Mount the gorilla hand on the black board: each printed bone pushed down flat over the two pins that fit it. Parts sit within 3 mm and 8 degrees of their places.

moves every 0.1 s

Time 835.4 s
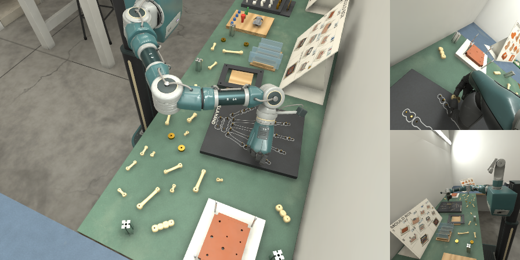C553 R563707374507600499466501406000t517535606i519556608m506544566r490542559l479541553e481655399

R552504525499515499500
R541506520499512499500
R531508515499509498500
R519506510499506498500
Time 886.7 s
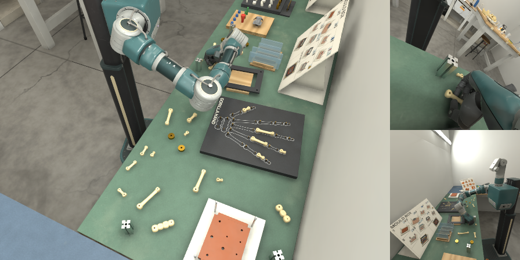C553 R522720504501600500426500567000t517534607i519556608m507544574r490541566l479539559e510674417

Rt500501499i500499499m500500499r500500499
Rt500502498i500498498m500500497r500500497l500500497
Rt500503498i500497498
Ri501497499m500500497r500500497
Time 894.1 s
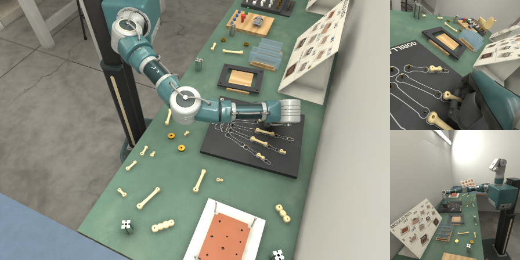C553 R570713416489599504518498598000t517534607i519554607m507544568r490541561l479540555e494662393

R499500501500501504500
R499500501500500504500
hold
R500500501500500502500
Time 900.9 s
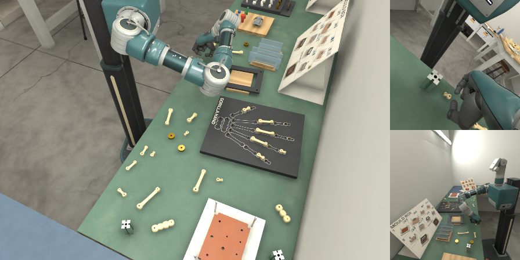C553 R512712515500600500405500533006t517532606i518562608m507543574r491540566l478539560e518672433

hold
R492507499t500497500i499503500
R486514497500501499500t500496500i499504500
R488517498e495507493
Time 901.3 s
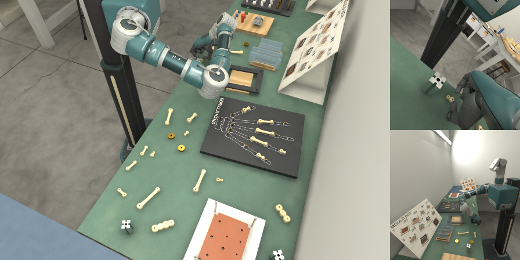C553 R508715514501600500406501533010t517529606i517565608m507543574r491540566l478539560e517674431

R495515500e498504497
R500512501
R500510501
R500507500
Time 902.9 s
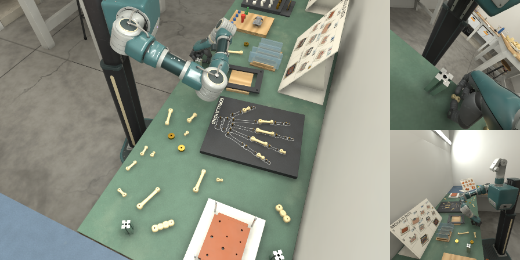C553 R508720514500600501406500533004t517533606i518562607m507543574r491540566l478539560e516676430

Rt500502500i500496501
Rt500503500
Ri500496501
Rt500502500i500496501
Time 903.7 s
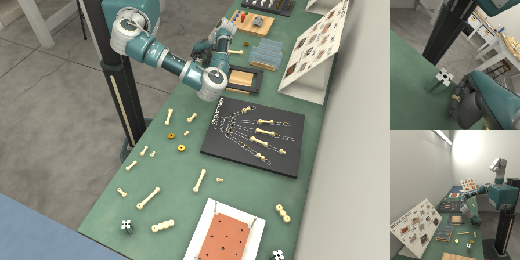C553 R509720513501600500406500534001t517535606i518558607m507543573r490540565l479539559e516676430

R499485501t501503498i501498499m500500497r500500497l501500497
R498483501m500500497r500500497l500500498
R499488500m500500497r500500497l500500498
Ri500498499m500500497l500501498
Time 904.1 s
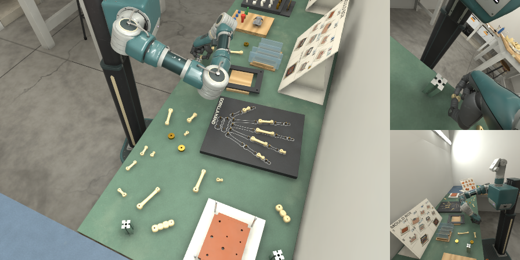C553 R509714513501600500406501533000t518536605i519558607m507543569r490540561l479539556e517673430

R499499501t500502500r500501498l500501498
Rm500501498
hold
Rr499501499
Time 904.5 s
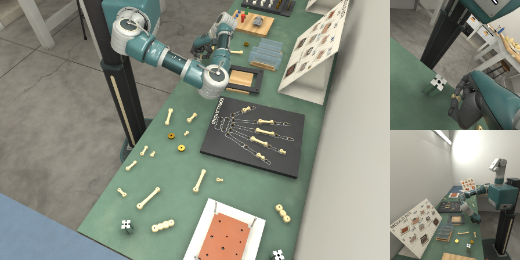C553 R509714513501600500406501533000t518536606i519558607m507544566r490541560l479540554e517673430

R500500500500501500500
R502499497500504500500
R506499492499510500500
R512498484499519501500
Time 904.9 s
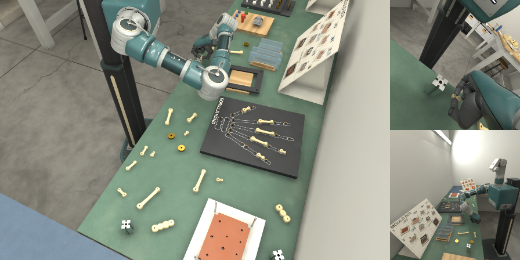C553 R510713512501600500408501539000t518536606i519558607m507544566r490542559l478541554e516673428

R518497477500528501500
R522495471500534500500e476494453
R524495468500537500500e473491453
R524494466499538500500
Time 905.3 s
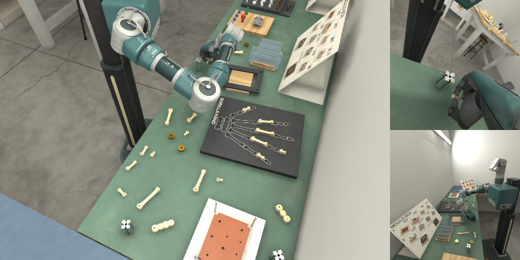C553 R518712500500600500434500575000t518536606i519558607m507544566r490542559l478541554e507671411

R523495465499538500500
R522495466500538500500
R521496468500538500500
R522495468500538500500
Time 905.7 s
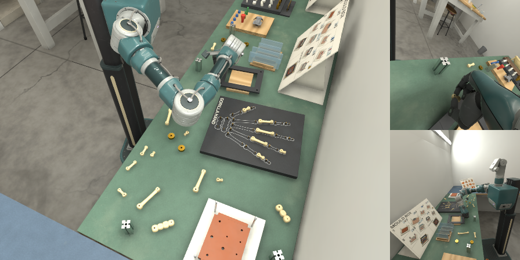C553 R528710486499600499481500598000t518536606i519558607m507544566r490542559l478541554e493668395

R522495468500538500500
R523495468500538500500
R522496469500538500500e473489481
R523496469500538500500e477489485
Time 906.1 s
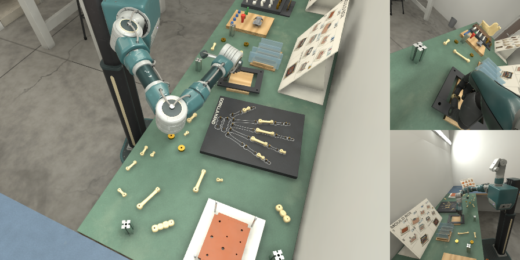C553 R537708473498600500534500594000t518536606i519558607m507544566r490542559l478541554e482665386

R524496469500538500500e481490488
R523496469500538501500
R522496469500538501500
R522497469500538500500
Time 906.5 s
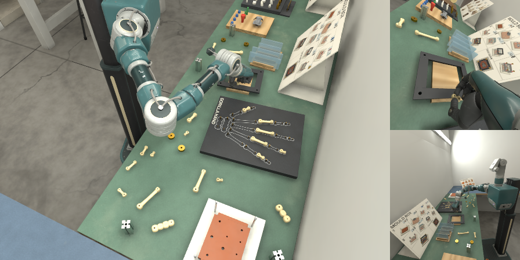C553 R547706460498600502577501564000t518536606i519558607m507544566r490542559l478541554e475661382

R521499469499538500500
R520500468499538500500
R520500468500538500500
R522501468500539500500
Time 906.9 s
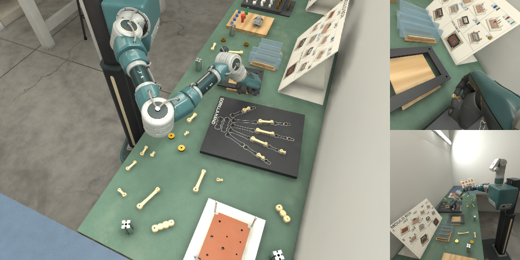C553 R555706446499600503599501516000t518536606i519558607m507544566r490542559l478541554e474662381

R524502469500539500500
R524501470499539500500e517504509
R522501471499538500500e519502510
R521500471499538500500e521502512
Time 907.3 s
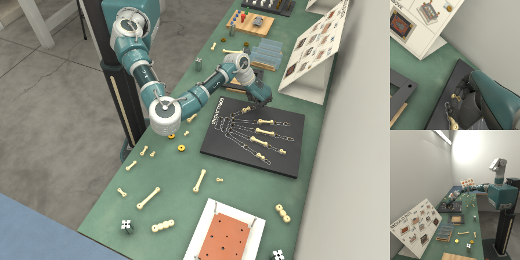C553 R564707435501600504595501469000t518536606i519558607m507544566r490542559l478541554e480663384

R521501470500538500500e522505514
R522501469500539500500e524504516
R522502468500539500500
R522501469499538500500
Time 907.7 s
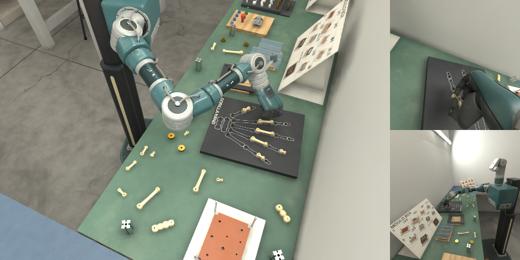C553 R574707420503600504561501421000t518536606i519558607m507544566r490542559l478541554e489665390

R522501469499538500500
R522501468499538500500
R522502467500538500500
R520504471500534500500
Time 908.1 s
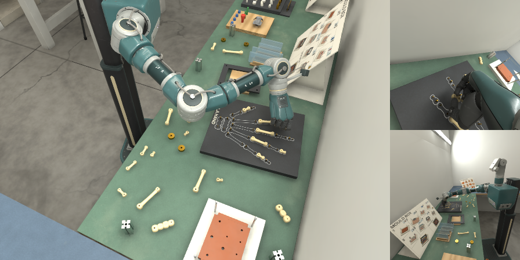C553 R584708406505600502513501401000t518536606i519558607m507544566r490542559l478540554e500666400

R518506476500530500500e529493531
R515507482499525500500
R511506486499520500500
R506505491499513500500
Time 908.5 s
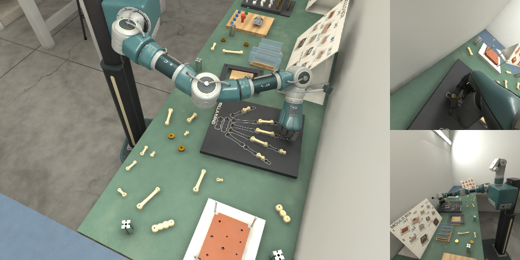C553 R590711397505600500476501403000t518536606i519558607m507544566r490542559l478541554e511663412

R502503495499508499500
hold
R499500501
hold
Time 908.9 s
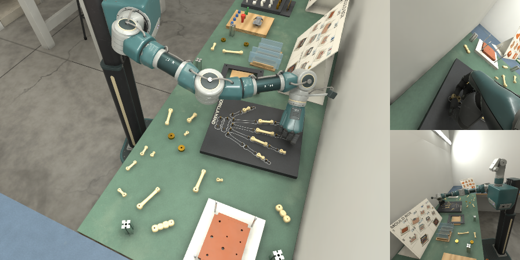C553 R591712396506600499469501405000t518536606i519558607m507544566r490542559l478540554e512663415

hold
hold
hold
R498498502
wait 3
R500499501500503500500
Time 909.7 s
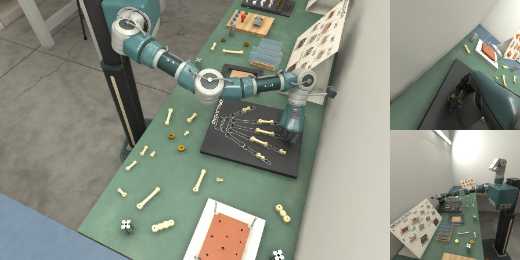C553 R591712396506600499469501405000t518536606i519558607m507544566r490542559l478541554e512663415

R500499502500504500500
R500500503500504500500
R499501502
R498501501
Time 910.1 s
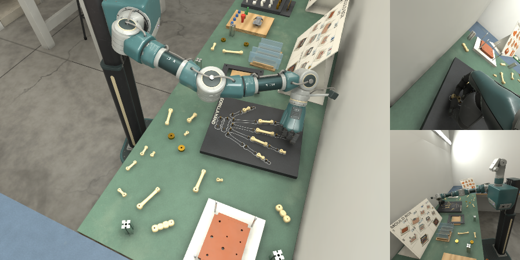C553 R592712396505600499465501406000t518536606i519558607m507544566r490542559l478541554e514663417

R497502500
R496502499
R496502500
R497501501
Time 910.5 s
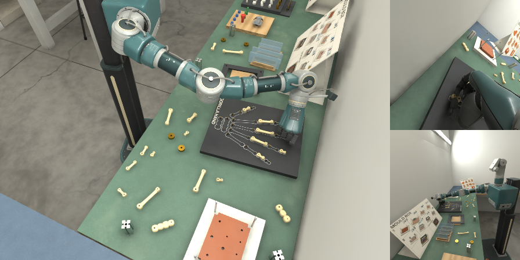C553 R591713396505600499465501406000t518536606i519557607m507544566r490542559l478541554e513663416

R499501502i500497499
Rt500501500
Ri500498499m500500501r500500501
hold
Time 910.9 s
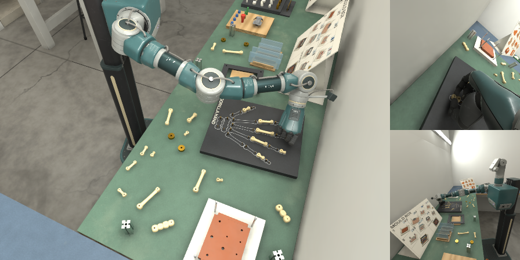C553 R591714396505600499465501406000t518536606i518557607m507544566r490541559l478541554e513664416

Rl501500501
Rm500500501
R498500501
R498501501
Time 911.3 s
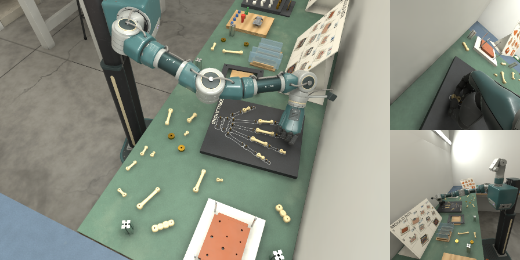C553 R591714396506600499465501406000t518536606i519557607m507544567r490542560l479541555e513664416

R499503501
R499503501
R499502501
hold
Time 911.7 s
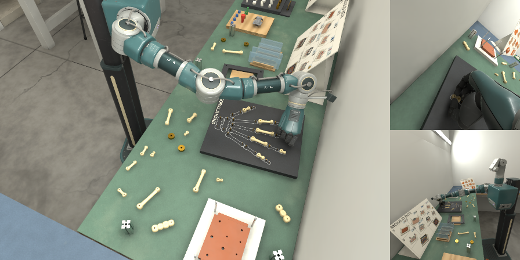C553 R591715396506600499465501406000t518536606i519557607m507544568r490542560l479541555e513664417

hold
Rt500501500i500499500
Rt501500500i500500501
Rt500499500i500501500
Rt500498500i500502500
R499500502t500497501i500503500
Rt500497502
Rt500497501i499502500
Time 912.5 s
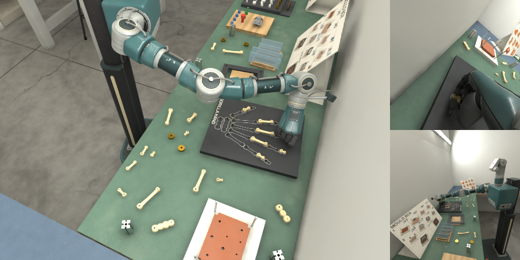C553 R591715396506600499465501406003t518534607i518560608m507544568r490542560l479541555e513664417

Rt500497501
R499500501t500497500
Rt500497500
hold
R499499501
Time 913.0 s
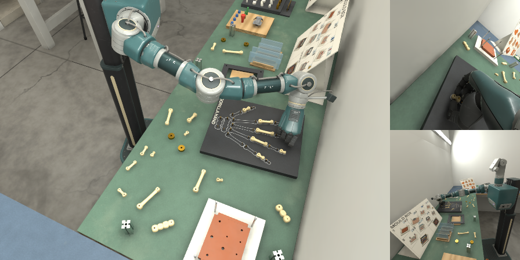C553 R591715396505600499465501406007t518531606i518561607m507544568r490542560l479541555e513664417

R499496501
R498490501500499500500t499500500
R491484498500495500500t500502500i500501500m500500502r500500502l500500501
R478482493500488500500m500499504l500500502
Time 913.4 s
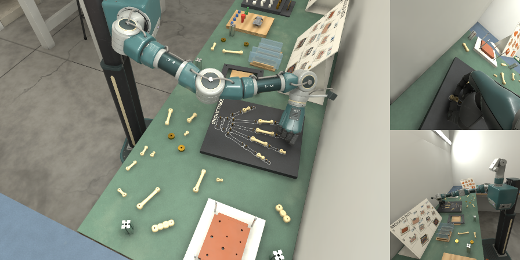C553 R590712396505600499467501405007t517531606i518561607m507544568r490541561l479540555e512664414

R466485487500482501500t500501500m500499505r500500502
R455491484500477501500r500500502l500500502e448503444
R449496484501474501500r500500502e440500445
R442500481501470501500m499501501r500500502e428496446
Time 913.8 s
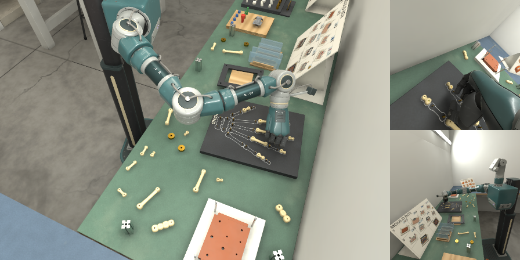C553 R574708390505600500496500400006t517532606i518562607m507543573r490541563l478540557e492665392

R437500478500467501500l500499501e416489450
R434500475500465501500m500500501r500499501
R434498474500465501500r500499501
R434498474500464501500l501500501
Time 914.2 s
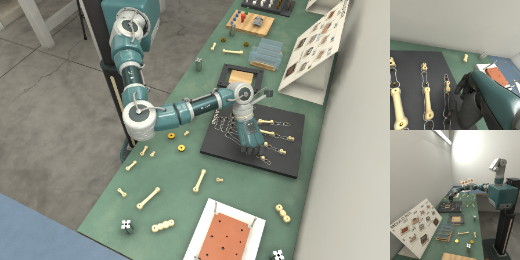C553 R549708380503600502542500409006t517532606i518562607m506543574r490541565l478539558e457658375

R432498475500464501500r500500501
R432499476500464501500r500500501
R433499477501464501500
R440499479501468500500e437455520
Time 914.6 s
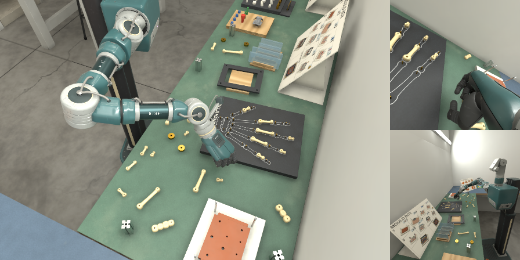C553 R521708370500600502581502441006t517532606i518562607m506543574r490540566l479540559e421638376

R450499481500474499500e455463520
R459500483500479499500
R461501484500480500500
R462500484500481500500e474498513
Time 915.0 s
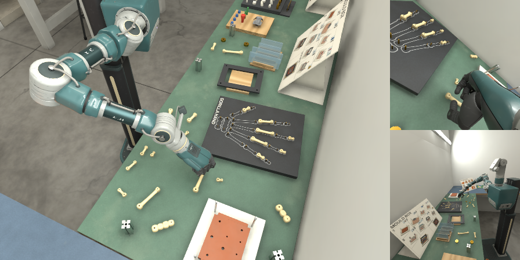C553 R503708363500600503595501470006t517532606i518562607m506543574r490540566l479540559e406625383

R461500484499481500500e470516512
R461500486500480500500e471524511
R456501486500477500500e474526511
R449503485500472500500e475528512
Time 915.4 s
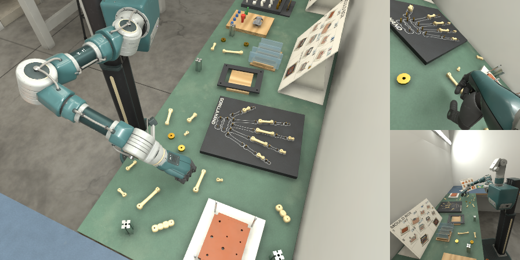C553 R487708356499600502600501497006t517532606i518562607m506543574r490540566l479540559e394632388

R443505484499468500500
R440506483499465500500
R440505482500465500500
R440505480500466501500
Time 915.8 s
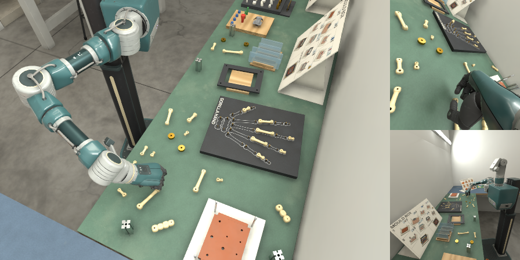C553 R463711349500600501591500542006t517532606i518562607m506543574r490540566l479540559e388641392

R443504480499469501500
R453504483499474501500
R465504488500480501500
R478502492499487501500
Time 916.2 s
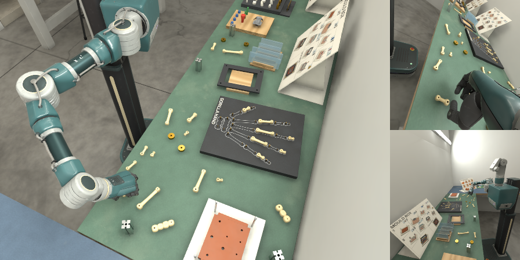C553 R444713342501600500570499571006t517532606i518562607m506543574r490540566l479540559e390644390

R487501495499492501500
R494500499
hold
R500499501
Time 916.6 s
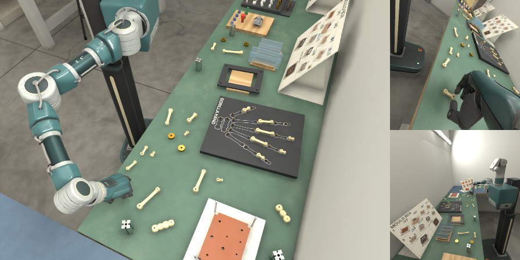C553 R440713341501600499565500576006t517532606i518562607m506543574r490540566l479540559e391644390

hold
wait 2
R501500501
R502500501
hold
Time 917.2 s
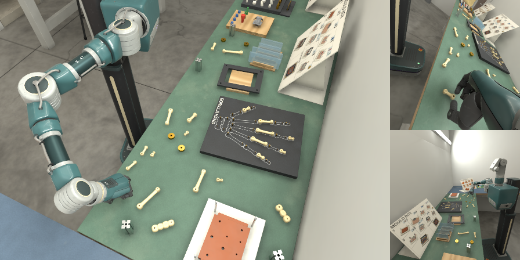C553 R440713341500600499565500576006t517532606i518562607m506543574r490540566l479540559e391644389

hold
hold
R502503508t500496500i499504500
R502507514
R501510512
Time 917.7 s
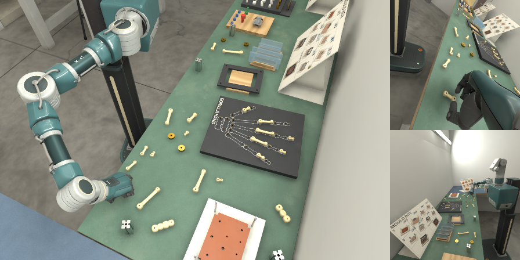C553 R441714343500600499565500576010t517529606i517565607m506543574r490540566l479540559e390644390

R499511505500499500500
R500511501
R501509500
R501506501
